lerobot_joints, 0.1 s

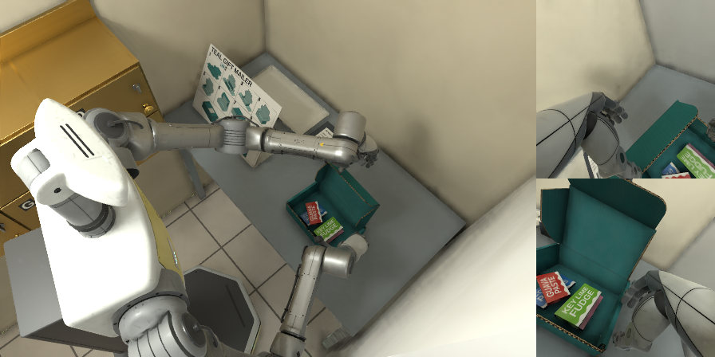R joints 18 22 -41 93 13 -56 42, 609 -119 892, -3 17 -98, 99 16 0, 50, tips 13 18 134, 25 84 135, 7 84 135, -11 85 131. L joints 50 13 -36 79 25 -93 46, 718 54 1083, -25 0 -97, -97 1 25, 84, tips 11 -1 134, 25 -101 136, 7 -101 135, -11 -102 131. Torso joints 941. Base. Camera 223 -366 2146, 19 42 -89, 89 -45 -2
{"right_j1.pos": 17.6, "right_j2.pos": 22.5, "right_j3.pos": -40.6, "right_j4.pos": 93.4, "right_j5.pos": 12.7, "right_j6.pos": -56.2, "right_j7.pos": 42.2, "right_grip.pos": 48, "right_thumb_x.pos": 13.2, "right_thumb_y.pos": 17.6, "right_thumb_z.pos": 134.0, "right_index_x.pos": 24.6, "right_index_y.pos": 83.6, "right_index_z.pos": 135.1, "right_middle_x.pos": 6.9, "right_middle_y.pos": 84.2, "right_middle_z.pos": 134.9, "right_ring_x.pos": -11.5, "right_ring_y.pos": 84.7, "right_ring_z.pos": 130.9, "left_j1.pos": 50.1, "left_j2.pos": 12.7, "left_j3.pos": -36.5, "left_j4.pos": 79.4, "left_j5.pos": 25.0, "left_j6.pos": -93.2, "left_j7.pos": 46.1, "left_grip.pos": 81, "left_thumb_x.pos": 10.5, "left_thumb_y.pos": -1.1, "left_thumb_z.pos": 133.7, "left_index_x.pos": 24.9, "left_index_y.pos": -101.4, "left_index_z.pos": 135.7, "left_middle_x.pos": 6.5, "left_middle_y.pos": -100.9, "left_middle_z.pos": 135.3, "left_ring_x.pos": -11.4, "left_ring_y.pos": -102.5, "left_ring_z.pos": 131.4, "t1.pos": 940.5, "forward.pos": 0.0, "left.pos": 0.0, "turn_left.pos": 0.0}

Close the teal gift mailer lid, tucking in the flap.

{"right_j1.pos": 18.1, "right_j2.pos": 22.2, "right_j3.pos": -40.9, "right_j4.pos": 92.1, "right_j5.pos": 13.2, "right_j6.pos": -56.7, "right_j7.pos": 42.1, "right_grip.pos": 53, "right_thumb_x.pos": 12.9, "right_thumb_y.pos": 17.8, "right_thumb_z.pos": 134.0, "right_index_x.pos": 24.5, "right_index_y.pos": 93.6, "right_index_z.pos": 136.0, "right_middle_x.pos": 6.7, "right_middle_y.pos": 84.8, "right_middle_z.pos": 135.3, "right_ring_x.pos": -11.4, "right_ring_y.pos": 83.9, "right_ring_z.pos": 130.9, "left_j1.pos": 50.2, "left_j2.pos": 12.7, "left_j3.pos": -36.5, "left_j4.pos": 79.3, "left_j5.pos": 24.9, "left_j6.pos": -93.0, "left_j7.pos": 46.0, "left_grip.pos": 82, "left_thumb_x.pos": 10.3, "left_thumb_y.pos": -0.8, "left_thumb_z.pos": 134.2, "left_index_x.pos": 24.6, "left_index_y.pos": -101.1, "left_index_z.pos": 135.7, "left_middle_x.pos": 6.5, "left_middle_y.pos": -101.9, "left_middle_z.pos": 135.3, "left_ring_x.pos": -11.5, "left_ring_y.pos": -102.3, "left_ring_z.pos": 131.4, "t1.pos": 940.0, "forward.pos": 0.2, "left.pos": -0.1, "turn_left.pos": 0.0}
